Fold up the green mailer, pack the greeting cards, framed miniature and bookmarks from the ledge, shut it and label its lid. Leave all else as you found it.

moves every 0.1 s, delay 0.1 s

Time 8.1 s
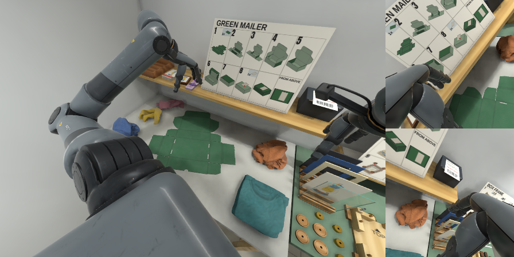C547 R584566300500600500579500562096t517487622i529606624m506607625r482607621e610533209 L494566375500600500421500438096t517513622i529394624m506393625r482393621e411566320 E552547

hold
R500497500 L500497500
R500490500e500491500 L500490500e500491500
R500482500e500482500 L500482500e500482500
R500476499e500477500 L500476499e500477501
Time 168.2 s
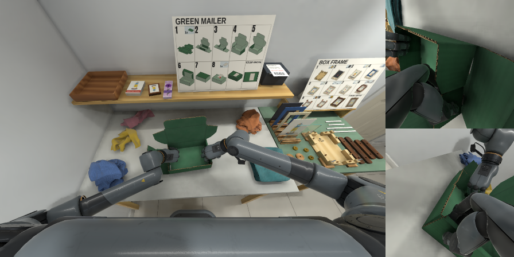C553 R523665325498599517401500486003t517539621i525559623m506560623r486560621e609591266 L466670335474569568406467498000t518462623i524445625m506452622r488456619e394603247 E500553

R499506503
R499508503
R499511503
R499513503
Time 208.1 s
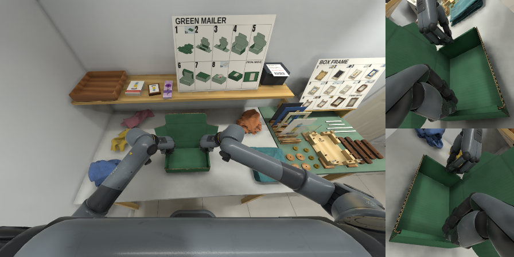C553 R519654331508599507407505537000t516546622i524553624m506551624r487550620e604598262 L466654329492600505411495455000t516457623i524447625m506450624r487449621e410615239 E500553

R504503501t504521490m500493497 L496504500t501492497i499507497m500502499
R502506500t504522490i499486494 L499507500
R501508499t504523488i499485493m500493496 L501508499t502490497i499507497r500501499
R500509500t505524488 L501509499t502489496i499508497m500503499
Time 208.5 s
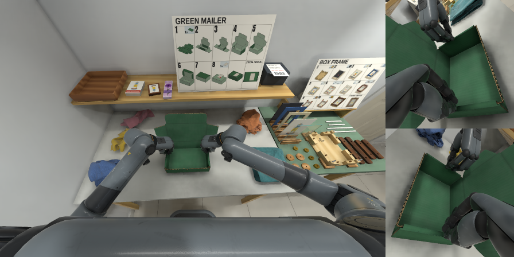C553 R520655331508599507407505537000t516546622i524553624m506551624r487548620e605598262 L465656329492599506411495455000t516457623i524448625m506450624r487449621e410615238 E500553

R500511500t505524487i499484493m500493496 L501513500t502488496
R501513500t505525487m500493497r500498499 L500516500i499509497
Rt505526486i499483492
Rt505527486m500492497 L500517501
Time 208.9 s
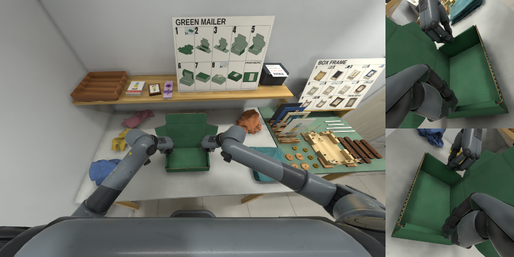C553 R520656333508599508407504537000t516547622i524553624m506550623r487547619e604599263 L466656330491599507411495455000t515456623i524449625m506450624r487450620e410615240 E500553

R501513501t505527485i499482491m500492496 Lt503489496i499508496
Rt506528484
R501510501t506529484i498481491m500491496 L500514501t503487495i499508496m500503498
R501495501t506530483 L500498501t504483494i499511496m500504498
R502476501 L500480501t504483493
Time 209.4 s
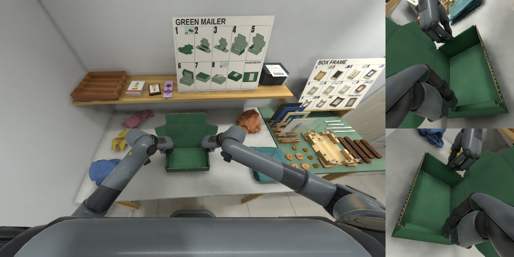C553 R520656332508599508407505537000t516547622i524553624m506551623r487547619e605598263 L466656330491599506411495455000t515456623i524449624m506450624r487450620e410615240 E500553

R503458501499501500500t504520489i499486493m500494496r500502501 L500465500500498499500t503491496i500506497m500500499r500496501
R508452498499502500500t502504498i500494498m500499499r500506501 L499461496501495499500t502498499i500503498m500500499r500497501e501499501
R519459499499504501500t501487502i501506500m500508501r499512502 L498463495501494500500t501510501i501493500m500492500r499491501e503500501
R531469502499506502500t501492502i500502500m500504501r499507501 L499465498500494500500t501506501i500497500m500496501r500497500
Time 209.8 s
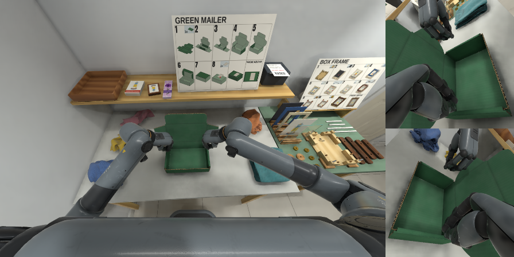C553 R523639331508600506408505539000t516546622i524554625m506552624r487550620e610591262 L465642328492600506413496451000t516456622i524447625m506448624r487447621e410614239 E500553

R540480504498508503500t501488501i501507500m500508500r499509501 L499466500499494499500t500510501i501493500m500492501r499493500
R545487505498509503500t500495500i500502500m500502500r500503500 L499466499499494499500t500504500i500497500m500498500r500498500
R547489504498509503500t500492500i501507500m500507500r499507500 L499465497500494500500t500508500i501493500m500493500r499493500
R546489502498509503500t500497500i500502500m500503500r500502500e516475475 L499465496500494500500t500502500i500498500m500498500r500498500
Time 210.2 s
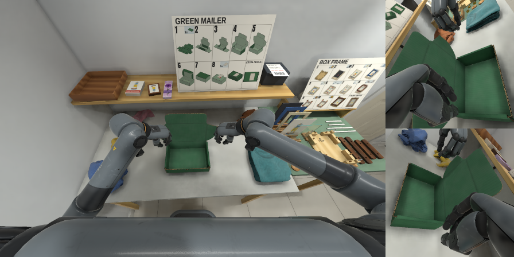C553 R540631332504600503413502549008t517535623i525559624m506559624r486560621e620579252 L465627327492600504418496444008t517465623i525441625m506441625r486441621e409614243 E500553

R546490503498509503500t500493500i501507500m500507500r499507500e513477476 L498465496500494499500t500507500i501494500m500493500r499493500
R542492505498508502500t500489500i501511500m500511500r499510500 L498464498500494499500t500502500i500498500m500498500r500498500e507502516
R526495505499505501500t500484500i501515500m500515500r499511500 L495462504500492499500t500507500i501493500m500493500r499493500e525508522
R509498502t500483500i502517500m500516500r499512501 L491460511500490499500t500502500i500498500m500498500r500498500e537510530
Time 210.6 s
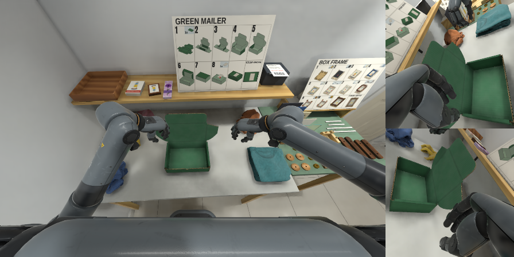C553 R558626334500600500420500560028t517525623i526569624m506569624r485569621e624571245 L464611326493600505423498436019t517471623i525436625m506435625r486435621e414616250 E500553

Rt500482500i502517500m500517500r499515501 L482463522500488499500t500507500i501493500m500493500r499493500e526501538
R500501500t500485500i501515500m500515500r499515500 L475467533500487499500t500511500i501490500m500490500r499490500e500488541
Rt500490500r499513499 L472471538500486499500t500516500i501485500m500485500r499488500e475476537
L471474537500486499500t500518500i502483500m500483500r499486500e462469530
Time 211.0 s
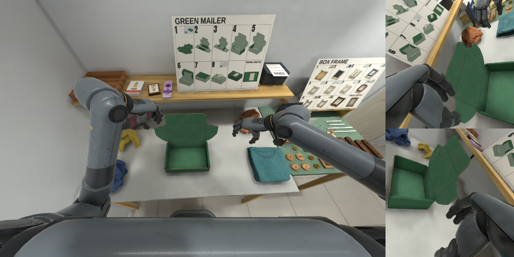C553 R559626334500600500420500560069t517504624i528590625m506590625r484587622e624571244 L456596337494600503436499423039t517480623i526426625m506425625r485425621e416612266 E500553

L472477538500485499500t500518500i502483500m500482500r498483500e460465524
L473479540501484498500t500517500i502483500m500482500r498481500e470468521
L474487543501483498500t500517499i501487500m500483500r499484500e486478518
L474495545501482498500t500517496i502484496m500483497r498482497
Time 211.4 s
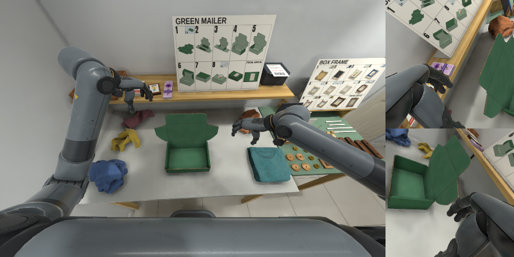C553 R559626334500600500420500560074t517501624i528592625m506592625r483592621e624571244 L444586354496600502455500411084t516503624i528403625m506403625r483404621e404599276 E500553

L475501546501482498500t500517493i502484493m500484494r498484495
L475504546502481498500r499487495
L475506547502481499500
L477508548501483499500
